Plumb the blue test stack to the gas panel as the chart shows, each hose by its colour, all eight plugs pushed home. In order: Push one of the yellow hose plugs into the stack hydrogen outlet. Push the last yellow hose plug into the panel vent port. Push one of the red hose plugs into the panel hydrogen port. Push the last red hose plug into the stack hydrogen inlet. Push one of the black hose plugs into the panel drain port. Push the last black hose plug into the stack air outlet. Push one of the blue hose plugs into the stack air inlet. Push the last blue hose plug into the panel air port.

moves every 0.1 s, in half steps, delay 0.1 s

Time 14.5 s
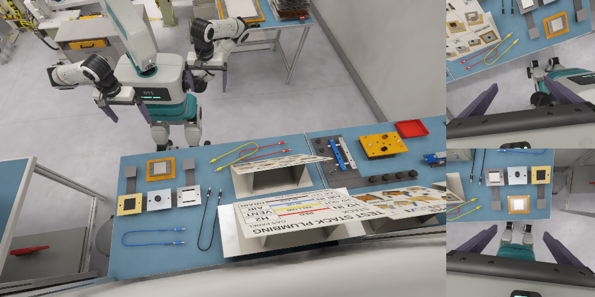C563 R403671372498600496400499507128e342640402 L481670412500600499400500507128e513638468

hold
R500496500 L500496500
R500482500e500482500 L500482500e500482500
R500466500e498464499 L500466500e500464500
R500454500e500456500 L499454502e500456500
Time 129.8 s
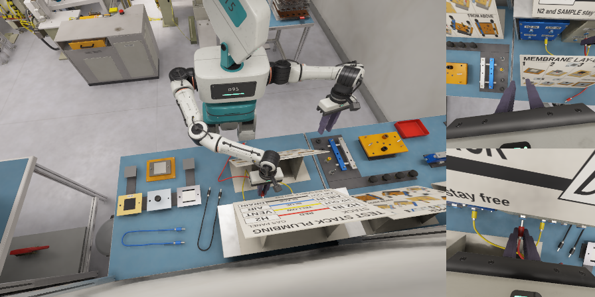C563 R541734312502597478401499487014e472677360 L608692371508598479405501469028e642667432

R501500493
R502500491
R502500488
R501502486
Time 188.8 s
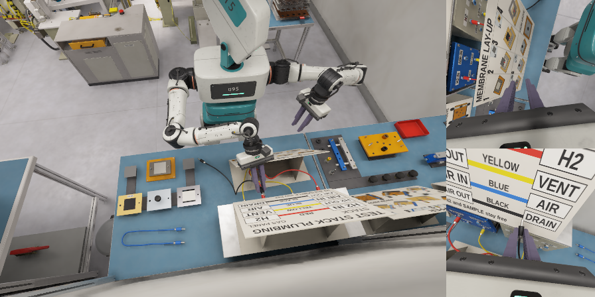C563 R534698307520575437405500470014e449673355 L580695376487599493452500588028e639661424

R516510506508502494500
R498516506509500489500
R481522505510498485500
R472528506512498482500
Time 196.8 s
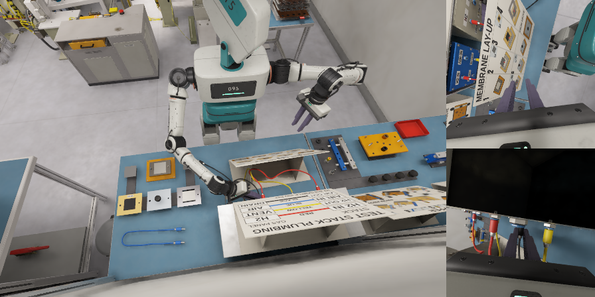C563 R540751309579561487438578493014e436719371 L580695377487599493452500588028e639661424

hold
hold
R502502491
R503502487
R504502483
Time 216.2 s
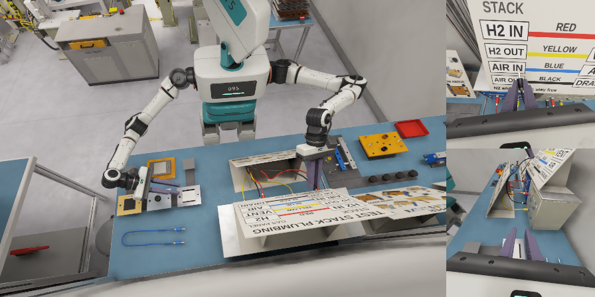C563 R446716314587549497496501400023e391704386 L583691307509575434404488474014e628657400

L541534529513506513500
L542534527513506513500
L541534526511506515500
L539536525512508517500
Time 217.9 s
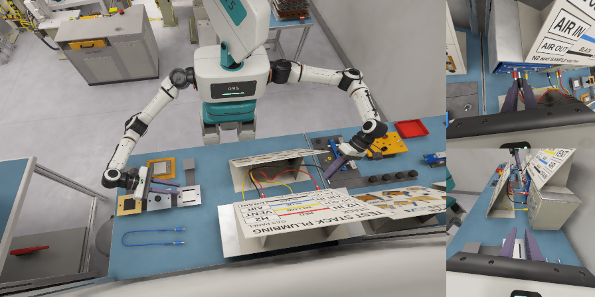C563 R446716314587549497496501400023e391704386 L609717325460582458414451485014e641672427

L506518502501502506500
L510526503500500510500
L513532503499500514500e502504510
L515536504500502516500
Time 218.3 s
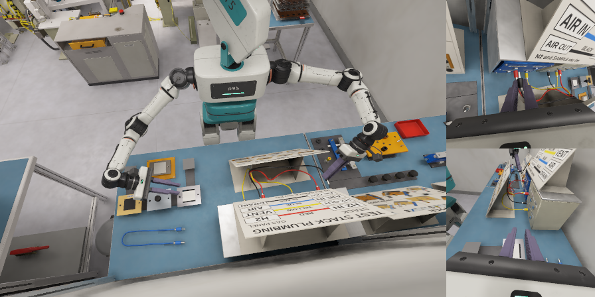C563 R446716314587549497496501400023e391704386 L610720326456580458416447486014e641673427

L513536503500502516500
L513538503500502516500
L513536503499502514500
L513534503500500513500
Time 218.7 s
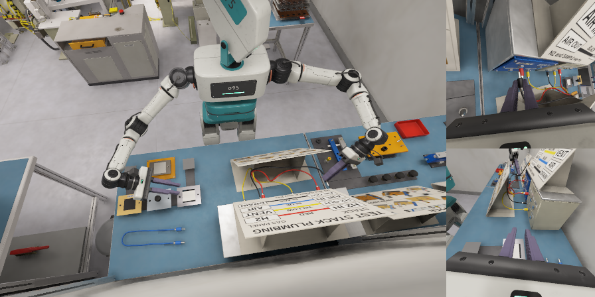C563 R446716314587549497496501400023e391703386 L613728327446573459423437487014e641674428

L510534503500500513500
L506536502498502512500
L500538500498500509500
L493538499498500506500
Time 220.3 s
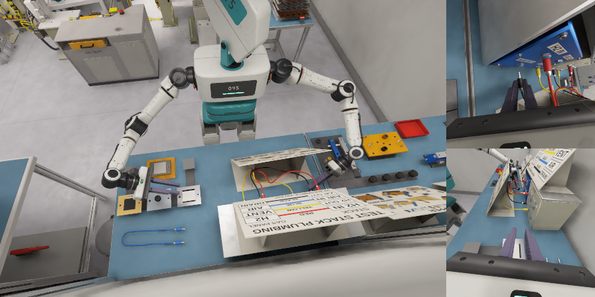C563 R446716314587549497496501400023e391703386 L604755324434561455436424491014e639685422

hold
L501500498
L501496496
L499494494
L501494493
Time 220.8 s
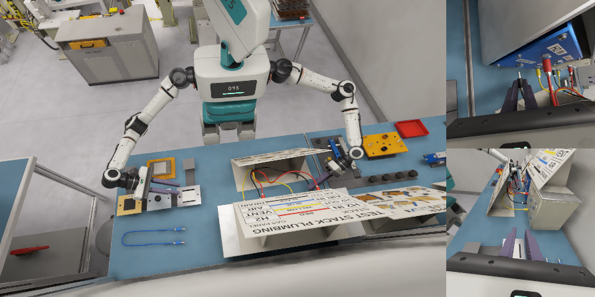C563 R446716314587549497496501400023e391703386 L604755324434561455436424491014e639685422

L501498493
L499500494
L501500496
L501500496
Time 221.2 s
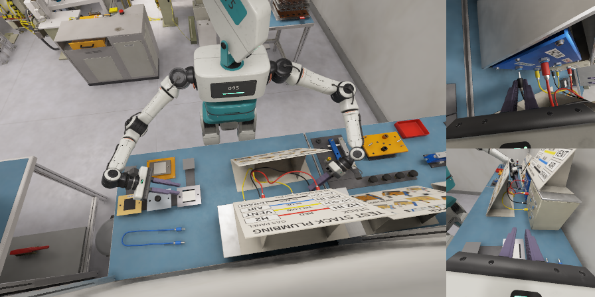C563 R446716314587549497496501400023e391703386 L604754322434561456436424491014e638685420

L501500493
L502500491
L502500491
L500500490
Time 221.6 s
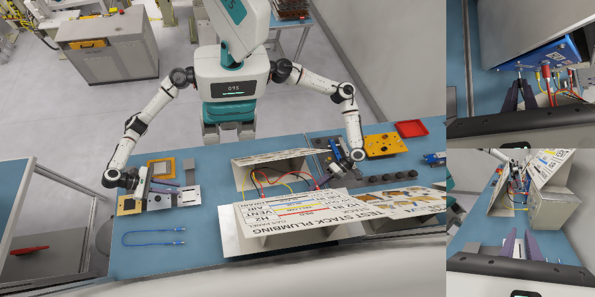C563 R446716314587549497496501400023e391703386 L605754321434561456436424491014e638685419

L502500488
L502502488
L502502488
hold
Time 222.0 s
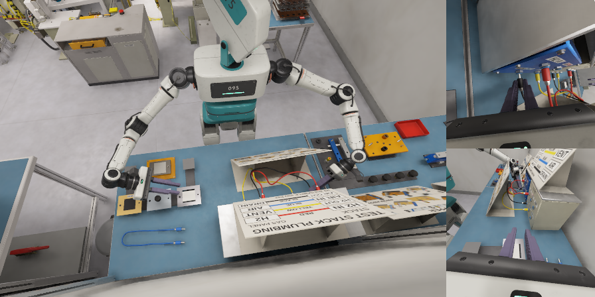C563 R446716315587549497496501400023e391703386 L605754319434561456436424491014e637686417

L502502494
hold
hold
hold
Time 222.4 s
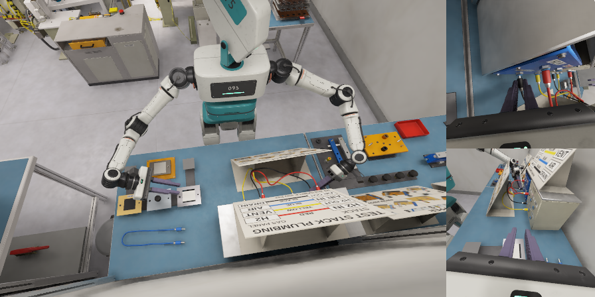C563 R446716315587549497496501400023e391703386 L605754318434561456436424491014e637686416

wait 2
L501502493
L502502488
L503502484
L504502483
L504502480
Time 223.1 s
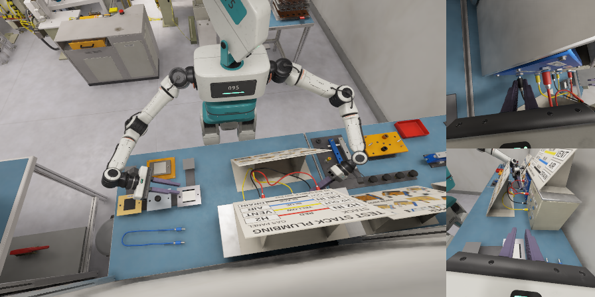C563 R446716315587549497496501400023e391703386 L605754318433561457436424492014e636686415

L504502480
L502502481
L502502481
L505502478
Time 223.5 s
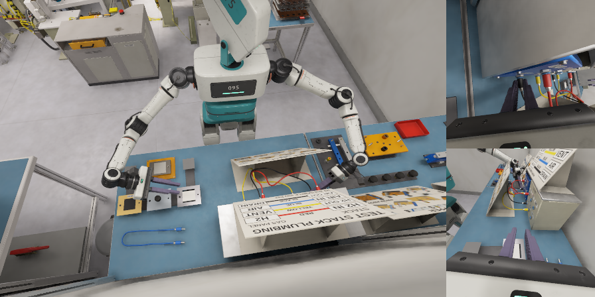C563 R446716315587549497496501400023e391703386 L605754317433561457436424492014e635687413

L503502477
L505502475
L503502474
hold
hold
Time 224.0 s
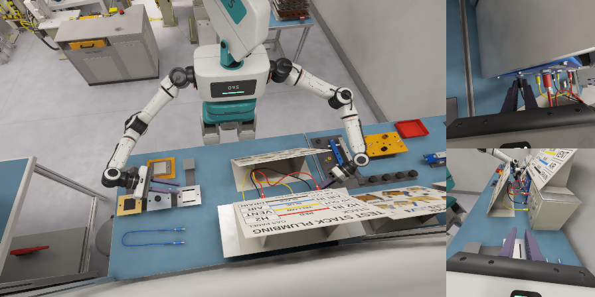C563 R446716315587549497496501400023e391703386 L605754317433561458436424492014e635687412

L502504488498498499500
L501502483498494499500
L500502484
L500502487e501510506
L499502492
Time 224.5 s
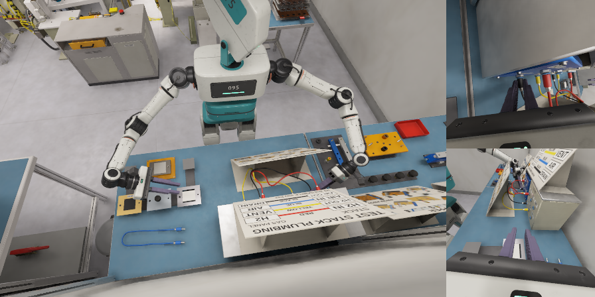C563 R446716315587549497496501400023e391703386 L605754317433561458436424491014e635687413

L499502494
L498502499498498499500
L499502502
L497502503
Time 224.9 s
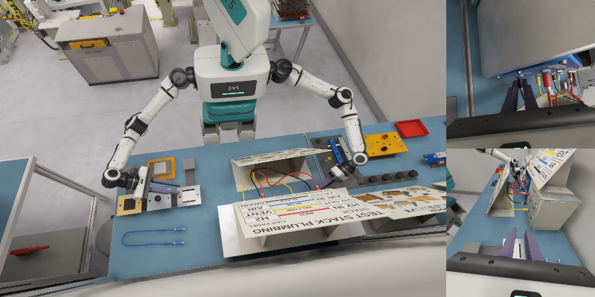C563 R446716314587549497496501400023e391704386 L605754317434561456436424491014e636688415

hold
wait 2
L499502504
L498502506
hold
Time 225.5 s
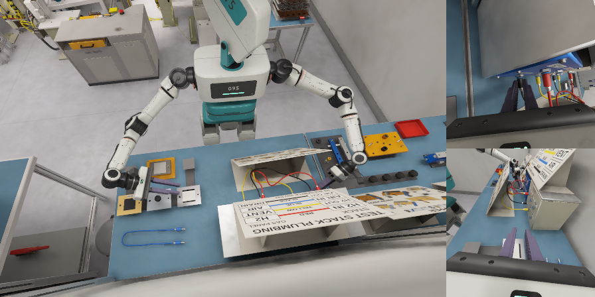C563 R446716314587549497496501400023e391704386 L605754317434561455435424491014e636688416

hold
L500500500500500500500
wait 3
L500500503500500500514
L499500504500500500510
L499502507
hold
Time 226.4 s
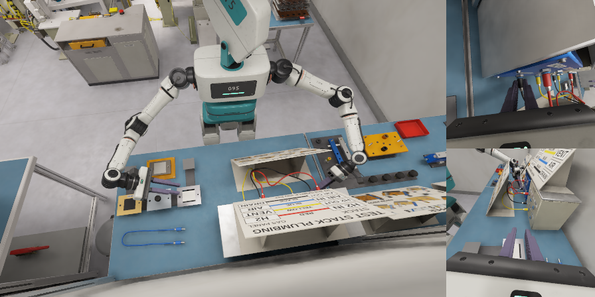C563 R446716314587549497496501400023e391704386 L605754317435561455435424491014e636688416

hold
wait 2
L501500498
hold
L500500497
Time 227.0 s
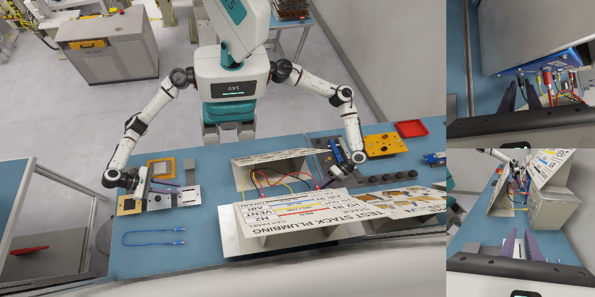C563 R446716314587549497496501400023e391704386 L605755318435561455435424491024e636688417

L500498497
hold
hold
hold
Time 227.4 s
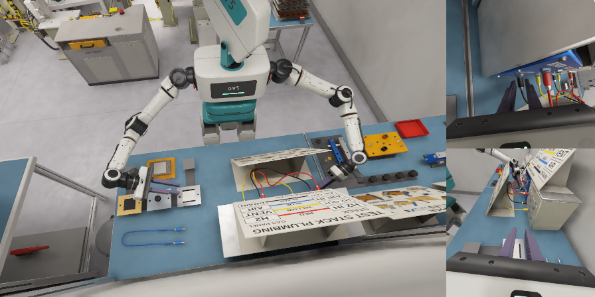C563 R446716314587549497496501400023e391704386 L605754317435561455435424491024e636688416

L511492506
L523482513
L533468522
L541458529
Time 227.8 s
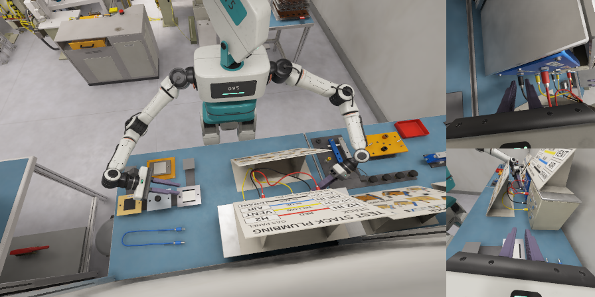C563 R446716314587549497496501400023e391704386 L608752319435561455435424491024e637687418

L544452531
L540452530502502501500
L536448529
L536446529
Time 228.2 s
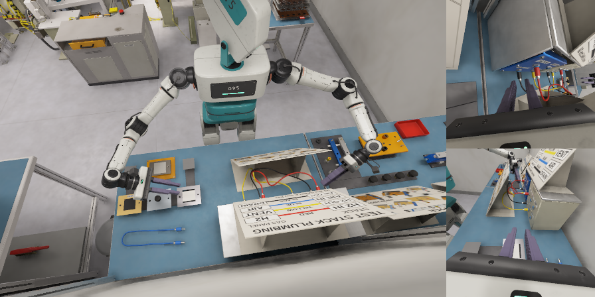C563 R446716314587549497496501400023e391704386 L617741326434561456436424491024e640683424

L533444530
L530442530
L527442530
L527442530
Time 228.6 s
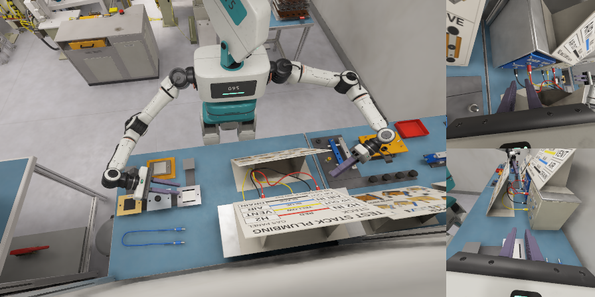C563 R446716314587549497496501400023e391704386 L624728333434561456436424491024e641679430

L527440530
L524444530
L519454524
L513468516
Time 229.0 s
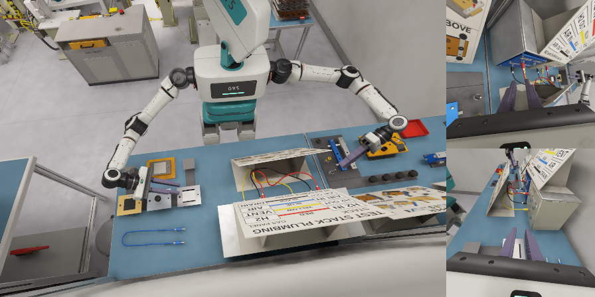C563 R446716314587549497496501400023e391704386 L630716339434561456436424491024e642675435

L508482506
hold
hold
hold
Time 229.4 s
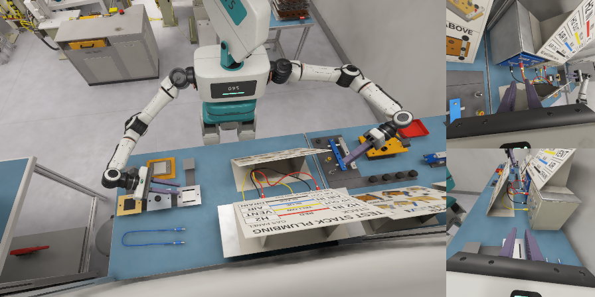C563 R446716314587549497496501400023e391704386 L631713341434561456436424491024e642675436

hold
hold
L498502499
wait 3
R497500500
R496500502 L500500503 B500500503
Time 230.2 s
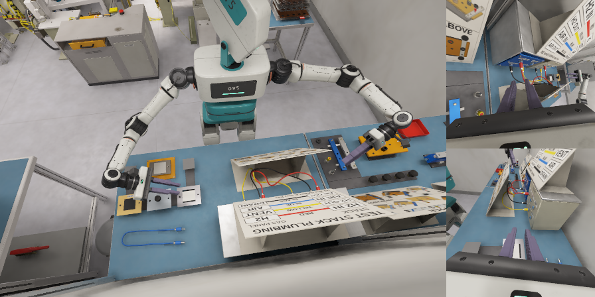C563 R446716314587549497496501400023e391704386 L631713340434561456436424491024e642675436

R493500502500502500500 L505500507500498500500 B499500506
R493500502 L510500510 B499500509
R490500502500502500500 L511500512500498500500 B499500512
R486500504500504500500 L511500512500496500500 B499500515
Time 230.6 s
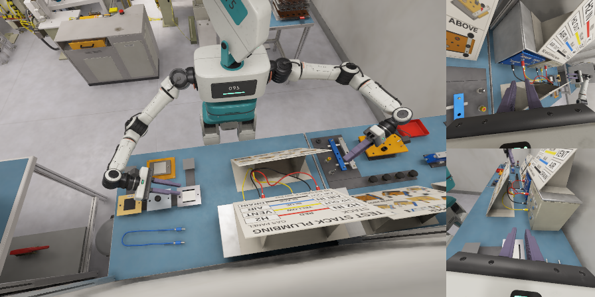C563 R447716314587549498497501400023e391704386 L635713345435561454436424489024e643674440

R479500506500504500500 L508500512 B498500517
R474500510500506500500 L508500512500498500500 B498500519
R471500510500506500500 L508500509 B498500520
R468500510500506500500 L505500507500498500500 B498500522
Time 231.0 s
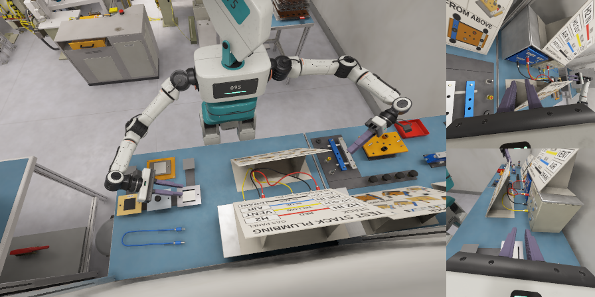C563 R449716313587549499499501400023e392703384 L642713356439561449437424484024e643674451

R464500509500508500500 L503500505 B498500522
R461500512500508500500 L503500505 B498500522
R460500514500508500500 B498500522
R461500512500508500500 L500500500 B498500522
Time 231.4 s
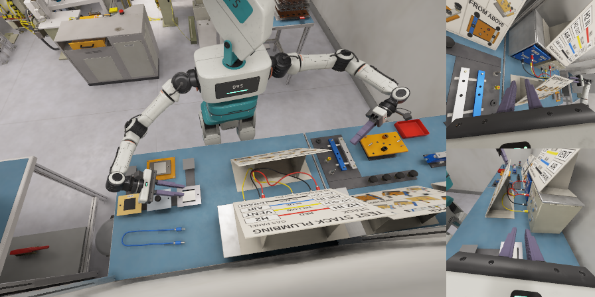C563 R451716313587550500500501400023e391703383 L649713367443561445438424480024e642674462

R461500512500508500500 L498500499 B498500520
R461500512500508500500 L498500496 B499500518
R463500514500506500500 L495500493500502500500 B499500516
R467502512500506500500 L495500491 B499500514
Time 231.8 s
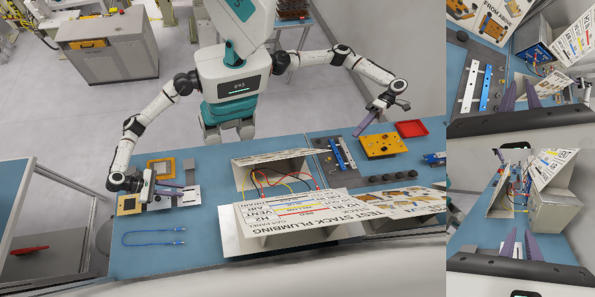C563 R450716312587550500499501400023e389701383 L653713376446561441440424476024e641674471

R471500510500506500500 L495500491500502500500 B499500512
R474500510500506500500 L493500489 B499500509
R478500508 L493500486500502500500 B499500505
R481500508501502498500 L491500485500504500500
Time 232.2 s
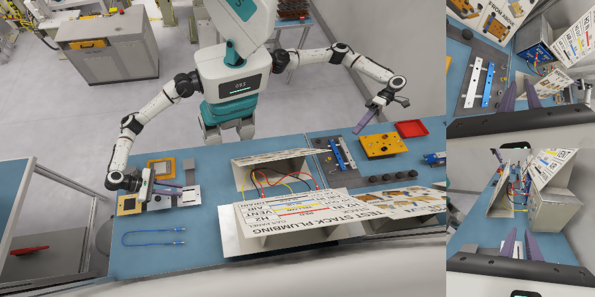C563 R449716313587550499498501400023e387699385 L654713379447561440440424475024e641674475

R485500506501502498500 L493498486
R490502502502502501500e490488510 L495500488500502500500
R496500502 Le501496496
R499498502
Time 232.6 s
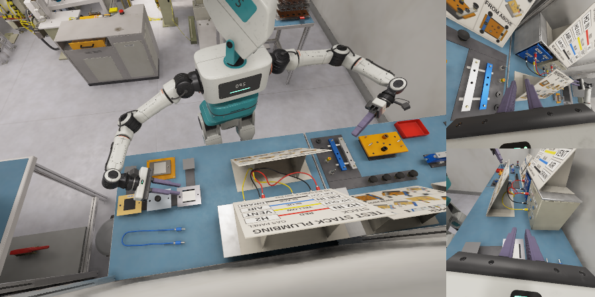C563 R446716314587550498497502400023e385697387 L653713377446561442440424476024e641675473

L500500500
hold
hold
hold
R498506493499500507505
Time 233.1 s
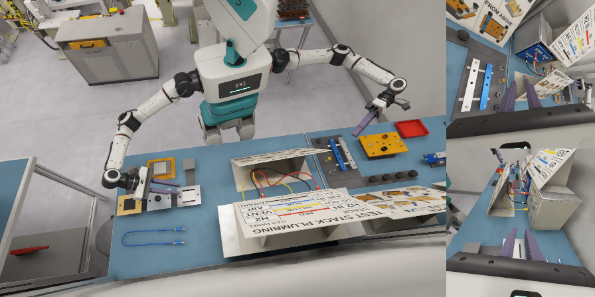C563 R446716314587550498497502400023e385696388 L653713377446561441440424476024e641674472

R496514483500500516500
R495520475501498521500
R493526468500498528500
R490528465500498531500
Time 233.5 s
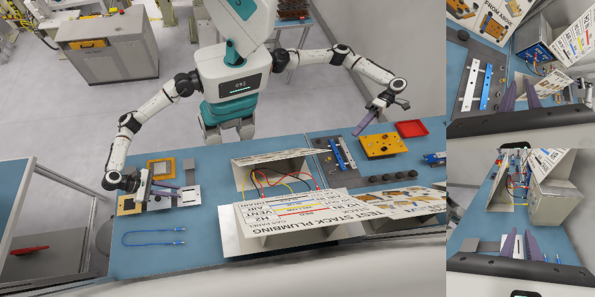C563 R445719311582558499497501400023e387695384 L653713377446561441440424476024e641674473

R490526465500498531500
R490526465499500533500
R488526464499500533500
R487526466499498533500
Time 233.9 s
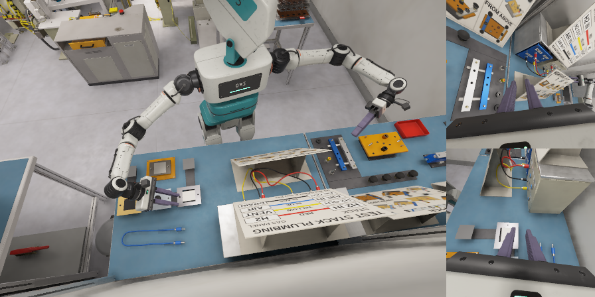C563 R444725304566576499499500400028e394694374 L653713377446561441440424476024e641674473

R488526464497498532500
R488524464499500530500
R488522464500500531500
R487524466499498533500
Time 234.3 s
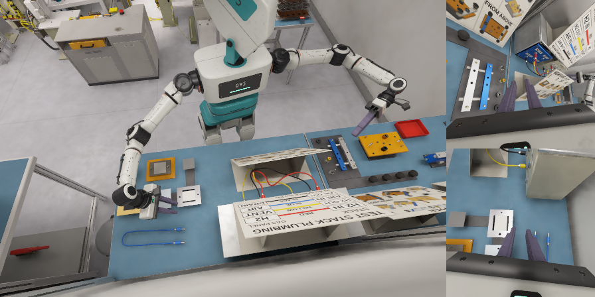C563 R441730296546589499500500400028e402693366 L653713377446561441440424476024e641674473

R488522467499498533500
R489518473500500526500
R494512479499500517500
R496506489500500510500
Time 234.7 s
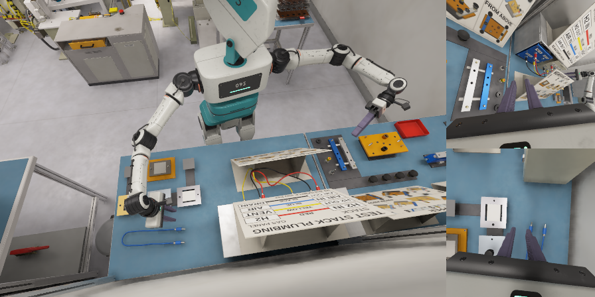C563 R439735289525597500501500400028e410690358 L653713377446561441440424476024e641674473

hold
hold
hold
R496500502 B500500501
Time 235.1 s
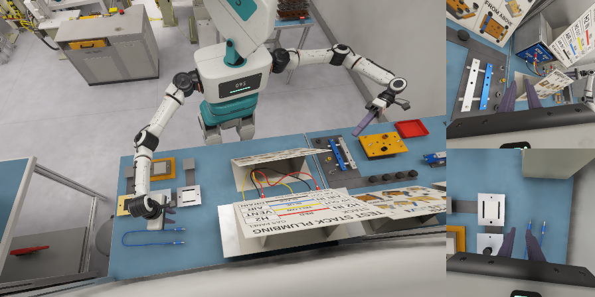C563 R439736287521598500501500400028e412690357 L653713377446561441440424476024e641674473

R495500503 L502500501 B500500503
R492500504 L504500508500498500500 B500500506
R489500504500502500500 L505500512 B500500510
R486500507 L509500515500498500500 B500500513
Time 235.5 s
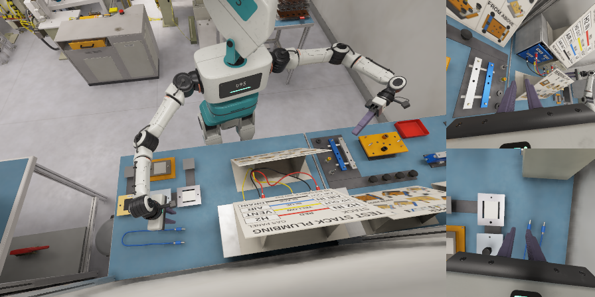C563 R440736287521598500502499400028e412690357 L654713380448561440440424475024e641674474

R481500508500504500500 L509500515500498500500 B500500515
R473500511500506500500 L507500514500498500500 B500500518
R467500515500506500500 L504500511500498500500 B500500520
R463500516500506500500 L504500511500498500500 B500500521
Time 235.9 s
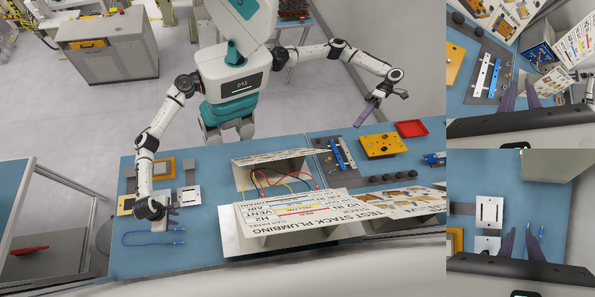C563 R443736286521598500504499400028e413690355 L659713390452561437442424471024e639673483

R458500517500506500500 L504500508500498500500 B500500521
R455500517500508500500 L502500504 B500500522
R452500517500508500500 L500500503 B500500522
R454500519500508500500 B500500521
